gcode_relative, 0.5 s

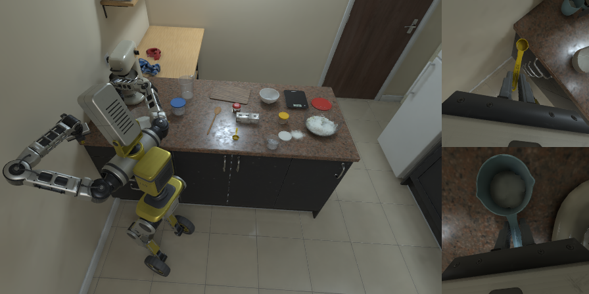R 577 -414 44, 14 10 -99, 61 -79 0, 19. L 390 14 225, 40 -22 -89, -49 -87 0, 13. Base. Camera -652 533 1213, 27 -61 -74, -90 -44 3

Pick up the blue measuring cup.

T1 G91 G1 X-0.1 Y-0.2 Z20.1 A0.0 B0.0 C0.0 S0.3
T2 G91 G1 X0.0 Y0.0 Z0.0 A0.0 B0.0 C0.0 S0.2
